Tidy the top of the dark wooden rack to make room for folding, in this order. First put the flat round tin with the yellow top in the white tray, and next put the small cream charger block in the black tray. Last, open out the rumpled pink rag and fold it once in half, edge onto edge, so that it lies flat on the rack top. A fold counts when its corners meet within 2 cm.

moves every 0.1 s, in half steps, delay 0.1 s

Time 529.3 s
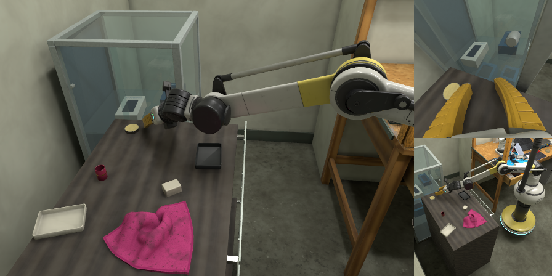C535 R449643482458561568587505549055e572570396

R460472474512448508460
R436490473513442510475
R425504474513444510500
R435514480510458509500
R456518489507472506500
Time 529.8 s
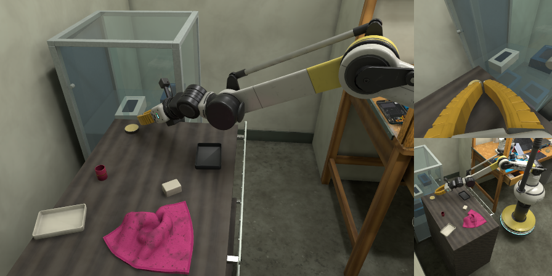C535 R437637475428550549557502582004e574564399

R478520494503484503500
R489524500
R496516500
hold
hold
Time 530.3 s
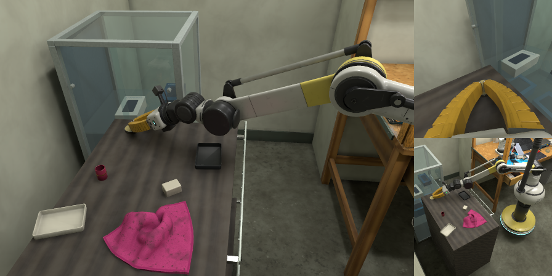C535 R431642474421547540545500589004e573574401

hold
R509502496
R521502489
R534500483
R541500478
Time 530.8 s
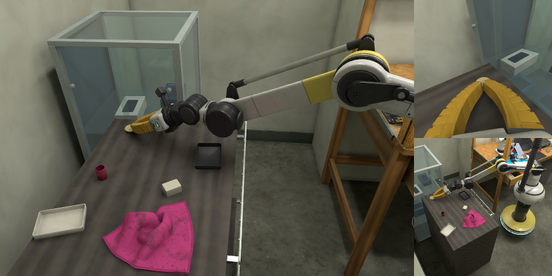C535 R434642472421546540545500589004e574570401

R544500476
R544500476
R545500478
R545500478
R540500481
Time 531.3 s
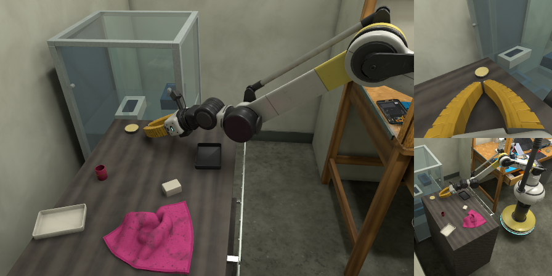C535 R444642467421546540545500589004e577556399

R530500485
R518502490
hold
R500500500
hold
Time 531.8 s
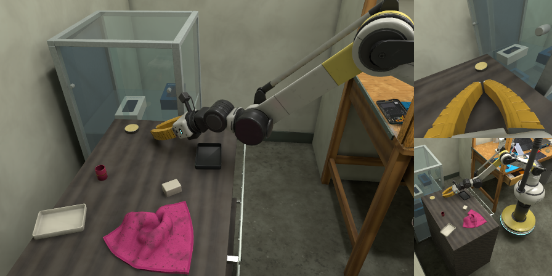C535 R451642463421547540545500589004e579550398

hold
hold
R485494506
R468486516
R450484526
R439484531
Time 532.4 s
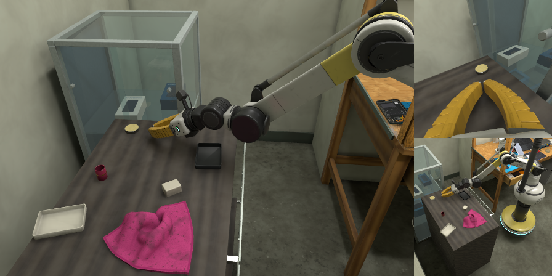C535 R449641464421547540545500589004e578552399

R434490533
R439498531
R456506524
R470514515
R485518506
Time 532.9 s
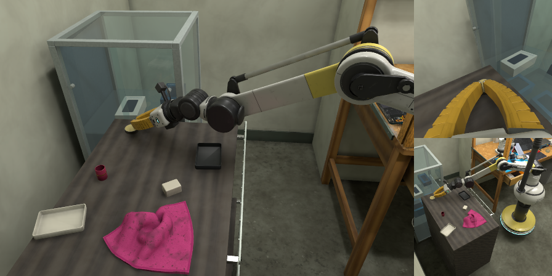C535 R433639473422548540545500589004e574568401

R494520502
R500512500
hold
hold
R504504498
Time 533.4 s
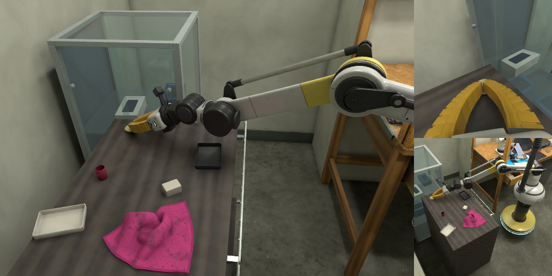C535 R431642474421547540545500589004e573574401

R509504496
R513504494
R517504493
R525504487
R536504482
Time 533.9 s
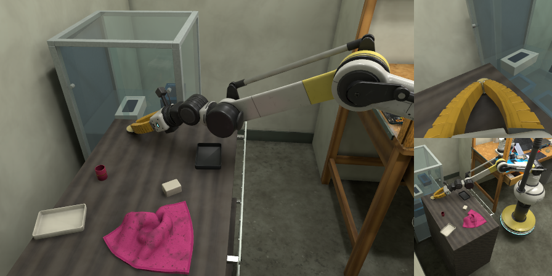C535 R433643472421546540545500589003e574570401

R541502478
R543502479
R542500477
R536500482
R518500490
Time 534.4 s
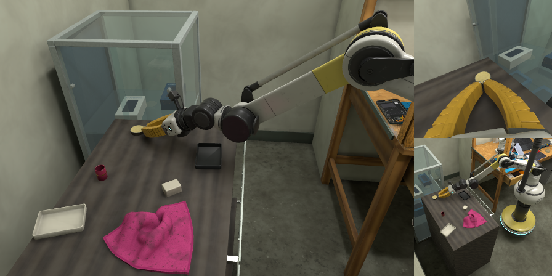C535 R444643467421546540545500589004e576557400

hold
hold
R500500500500500500540
R500500500500500500540
R500500500500500500540
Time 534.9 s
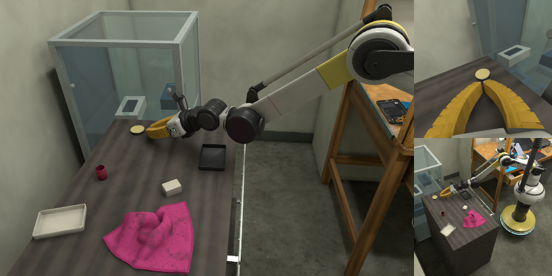C535 R446643466421547540545500589004e577555399

R500500500500500500540
R500500500500500500528
hold
hold
hold
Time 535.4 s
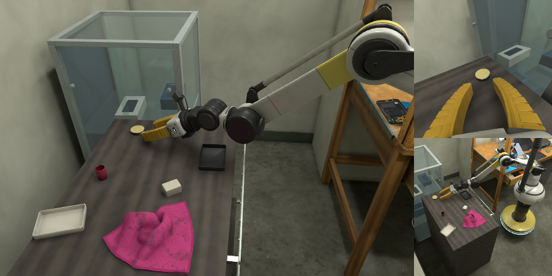C535 R446643466421547540545500589058e577555399

R496500502
R484502509498500494500
R470504517495500489500
R459506522492500486500
R458506523493500488500
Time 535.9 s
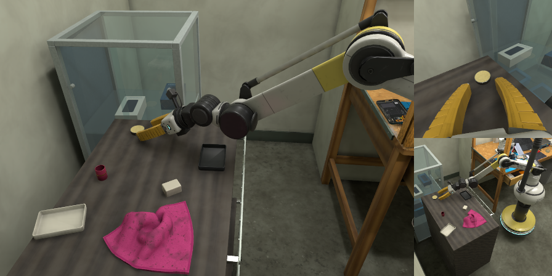C535 R442643468424552539545500589059e576558400

R465504520
R473504514
R479504511
R482504510
hold
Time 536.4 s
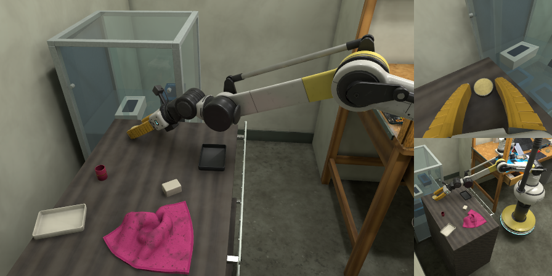C535 R434645473426556537545500589059e574571401

hold
hold
R500500500500500500483
hold
hold
hold
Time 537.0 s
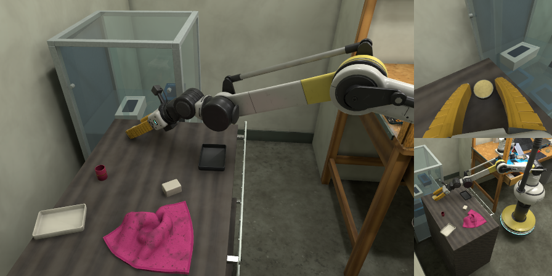C535 R433645473426556537545500589059e574573401

hold
hold
R502500499498500496500
R510500493495500489500
R519500489492500482500
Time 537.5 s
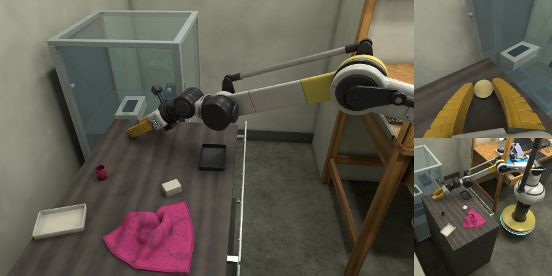C535 R434645473427558537545500589046e574573401

R525500487489500479500
R525498487488500477500
R521486484489496481500
R514468477493492490500
R506442465498484501500
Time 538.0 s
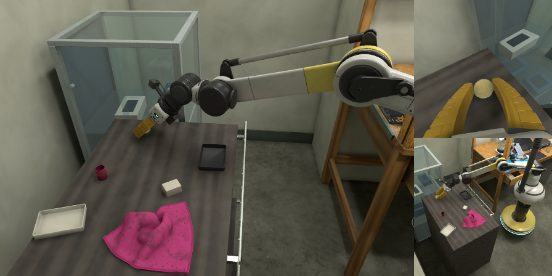C535 R439643469438572530544500590046e574568401

R496426445500476509500
R483438420498472512500
R470464402500472511500
R463486390501472513500
R463494390499474513500
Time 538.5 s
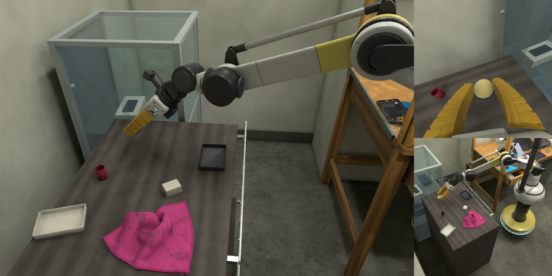C535 R436630452429568517525503597046e577551396

R460498389499474513500
R459500385500474511500
R460498387500472511500
R461498390498472512500
R463498390499474513500
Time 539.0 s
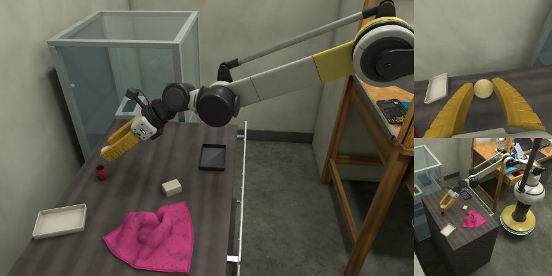C535 R425629420419559497499503600046e574551388

R462500388499474513500
R463506390499474513500
R465512393499474513500
R466520397500474511500
R469524409500476511500
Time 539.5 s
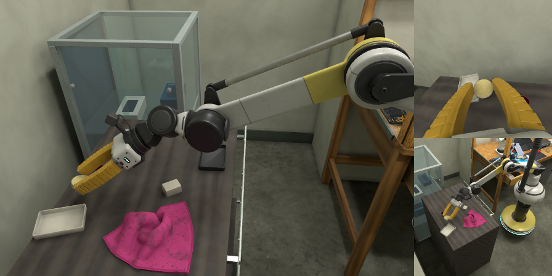C535 R415630390416550478476502597046e569557381

R478524433500482509500
R486518454501488506500
R496510480499494503500
hold
R501500502
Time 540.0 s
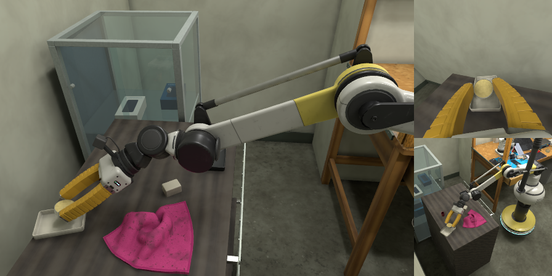C535 R411635377417545468464500593046e566568377

hold
R500504500
R500518500
R500528500
R500528500
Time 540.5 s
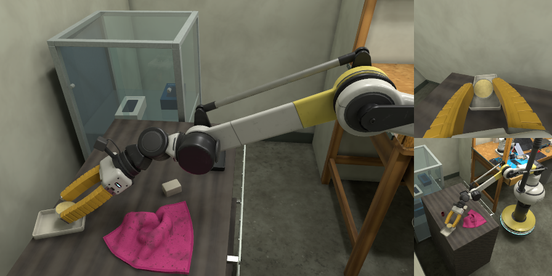C535 R411636377417545468464500593046e566569377

R500520500
hold
R500504500
R500500500
hold
R500500500500500500509
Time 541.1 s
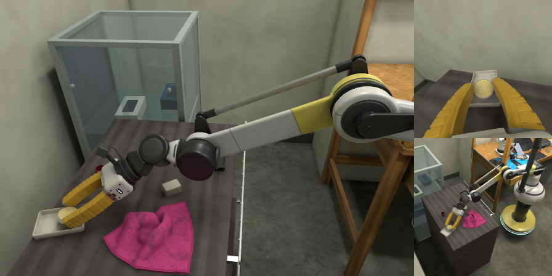C535 R411641377417545468464500593046e565573377

hold
hold
hold
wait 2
R500496500501498497500
R505484502503498492500
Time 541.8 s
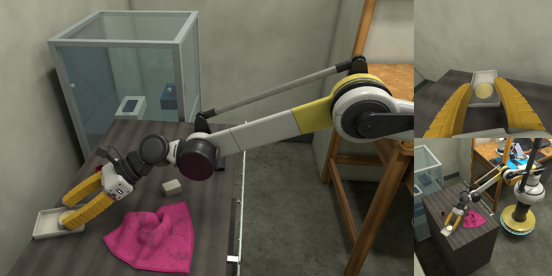C535 R411641377417545468464500593054e565573377

R517470508506498484500
R532456514513498475500
R553454523517496464500
R582470534521496454500
R602488545523496448500
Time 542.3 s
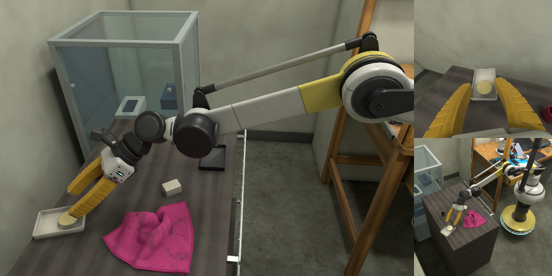C535 R416634379425559470462499593054e568560377

R612498547524494446500
R617502548524494446500
R617502548524494446500
R617502549524494446500
R609502544523494448500
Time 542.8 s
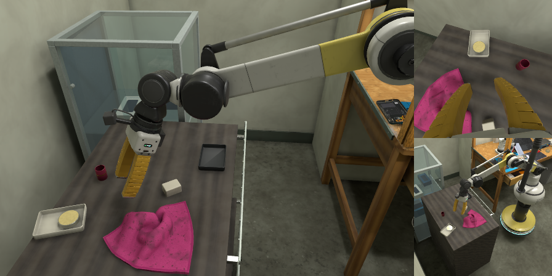C535 R443631390460590483458498591054e574544378

R593502538519496454500
R571500528515498465500
R547500519511498476500
R524502509507498486500
hold
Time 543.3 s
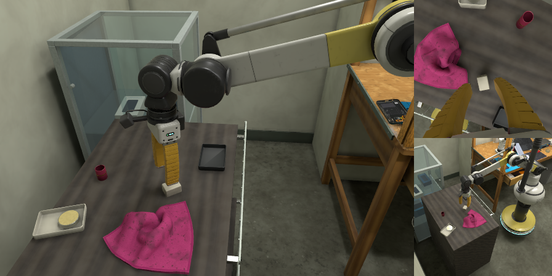C535 R468631401497600499454500589054e575541377

hold
hold
hold
R500522500499500498491
R502542499
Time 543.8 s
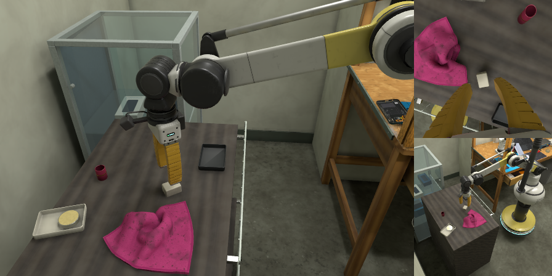C535 R469631401500600500453500588054e575542377

R501550502500498500500
R503546501
R500538500
R500528500
R500514500
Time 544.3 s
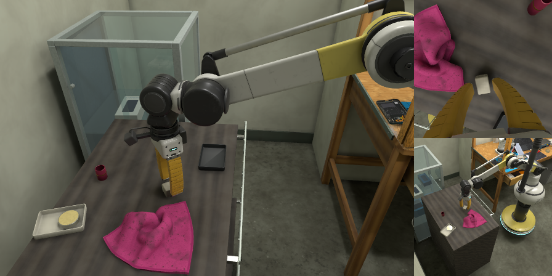C535 R470643401500600500453500588046e573546378

R500504500
hold
hold
R500500500500500500460
R500500500500500500460
R500500500500500500460
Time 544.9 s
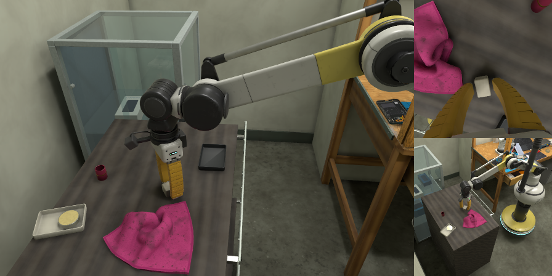C535 R470644401500600500453500588046e572548378

hold
hold
R500500500500500500468
R500500500
R500488500
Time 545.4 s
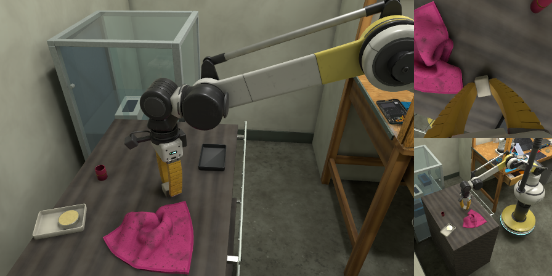C535 R470644401500600500453500588029e572547378

R501472502
R509450511500504500500
R520440526500510500500
R539456555500522500500
R556478583500532500500
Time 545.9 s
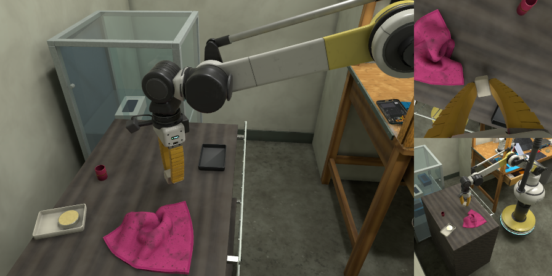C535 R472634405500600500457500590029e575542379

R566494598500538500500
R568498597499538498500
R563500590499536498500
R555506581501532497500
R539518555502522499500
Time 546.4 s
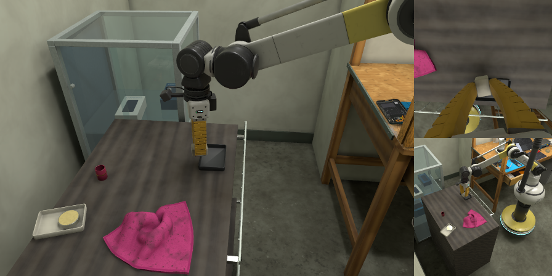C535 R489632429499600499489501599029e584532388

R522526532502512499500
R509520511
hold
hold
hold
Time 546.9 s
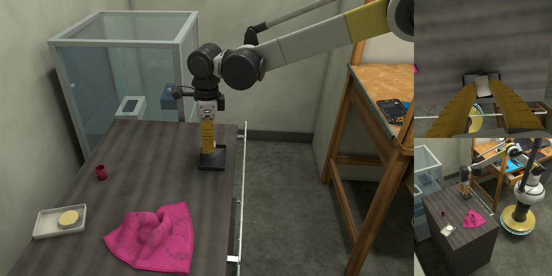C535 R494637436500600500497500600029e586532392

hold
hold
R509508496500508500500
R519516494500516500500
R519520494500512500500
R510522498
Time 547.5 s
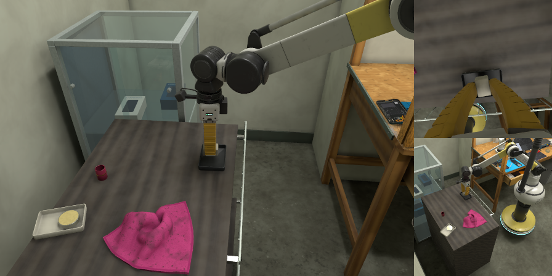C535 R496639435500600500504500600029e587531392

R504524498499502498500
R502522499
R500512500
hold
hold
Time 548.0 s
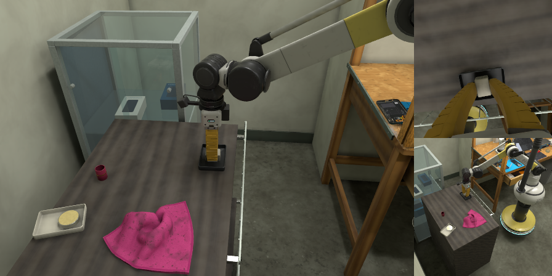C535 R497643434500600500505500600029e586532392

R498504501500500500524
hold
hold
hold
R500502500
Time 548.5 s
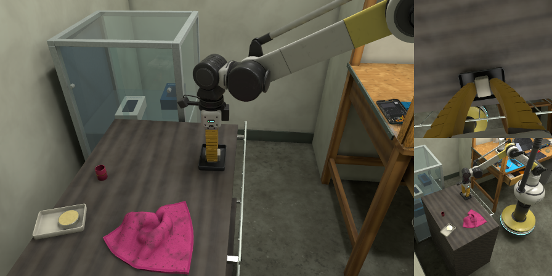C535 R497644434500600500505500600044e586533392

hold
R500492500
R500482500
R499464498
R498444496
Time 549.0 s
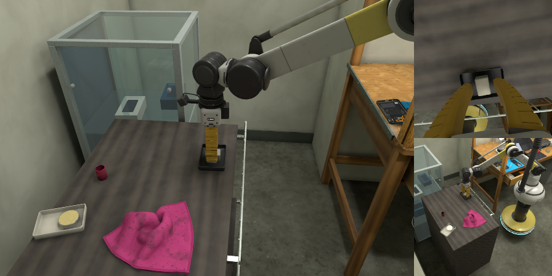C535 R497641434500600500505500600051e586532392

R489440474498506501500
R473452438494516502500
R459472406490522502500
R453490392488526503500
R451500386488528503500
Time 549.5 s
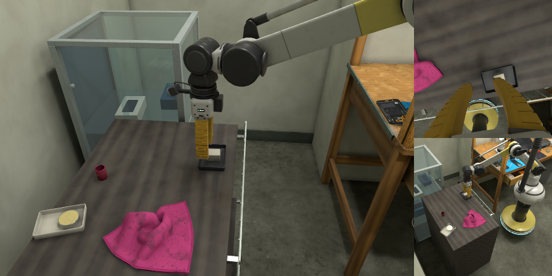C535 R491629420499600495517505598051e588527387

R449504383488528503500
R453506387489528505500
R460512398489526505500
R468514416489520505500
R476514439490514502500
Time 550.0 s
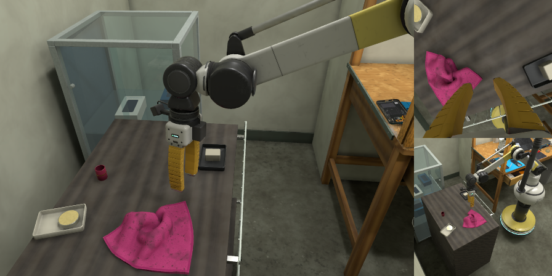C535 R480631393495599488539513591051e583529377

R489510464494510501500
R495506483
hold
hold
hold
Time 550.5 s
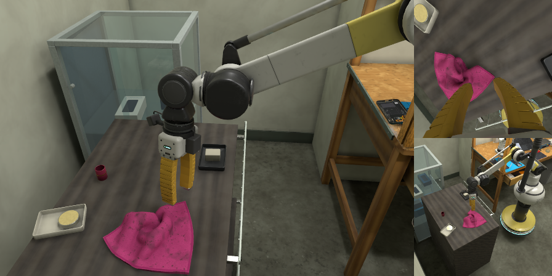C535 R476633384493599484546517587051e581530374

R499520498499500503500
R498540494
R495546493
R495544493
R498536494
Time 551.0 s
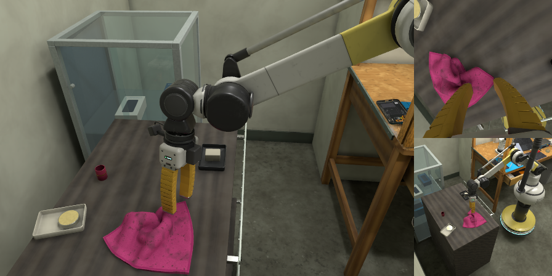C535 R476641383491598484545518587051e580533374

R500526500
R507516512506500498500
R514508527512500493497
R518506536516500491496
R519506540516500491509
